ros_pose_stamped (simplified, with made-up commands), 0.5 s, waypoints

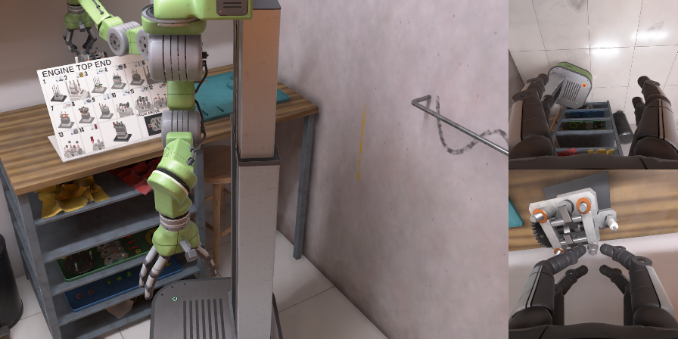R 449 -656 1026, 6 -16 -99, 94 34 0, 20, tips 18 -18 147, 18 18 147, -18 18 147, -18 -17 146. L 96 468 924, 0 0 -100, 93 37 0, 126, tips 18 74 147, 18 -74 147, -18 -74 147, -18 74 147. Base. Camera 53 1374 1782, -11 -83 -54, -99 11 2
right_pose: {position: {x: 0.4493, y: -0.6560, z: 1.0258}, orientation: {x: 0.573, y: 0.815, z: -0.048, w: 0.072}}
right_gripper: {position: 0.0196}
right_thumb: {thumb_x: 0.0180, thumb_y: -0.0177, thumb_z: 0.1466}
right_index: {index_x: 0.0184, index_y: 0.0179, index_z: 0.1467}
right_middle: {middle_x: -0.0184, middle_y: 0.0175, middle_z: 0.1465}
right_ring: {ring_x: -0.0184, ring_y: -0.0169, ring_z: 0.1464}
left_pose: {position: {x: 0.0961, y: 0.4680, z: 0.9244}, orientation: {x: 0.560, y: 0.828, z: 0.000, w: 0.001}}
left_gripper: {position: 0.1261}
left_thumb: {thumb_x: 0.0184, thumb_y: 0.0740, thumb_z: 0.1466}
left_index: {index_x: 0.0184, index_y: -0.0741, index_z: 0.1465}
left_middle: {middle_x: -0.0184, middle_y: -0.0741, middle_z: 0.1465}
left_ring: {ring_x: -0.0184, ring_y: 0.0741, ring_z: 0.1465}
base: {forward: 0.0000, left: 0.0000, turn_left: 0.000}

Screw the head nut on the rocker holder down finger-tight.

right_pose: {position: {x: 0.4592, y: -0.6422, z: 1.0279}, orientation: {x: 0.050, y: 0.987, z: -0.007, w: 0.153}}
right_gripper: {position: 0.0200}
right_thumb: {thumb_x: 0.0180, thumb_y: -0.0185, thumb_z: 0.1458}
right_index: {index_x: 0.0184, index_y: 0.0178, index_z: 0.1468}
right_middle: {middle_x: -0.0184, middle_y: 0.0176, middle_z: 0.1465}
left_pose: {position: {x: 0.0959, y: 0.4680, z: 0.9244}, orientation: {x: 0.560, y: 0.828, z: 0.000, w: 0.001}}
base: {forward: 0.0000, left: -0.0001, turn_left: 0.000}
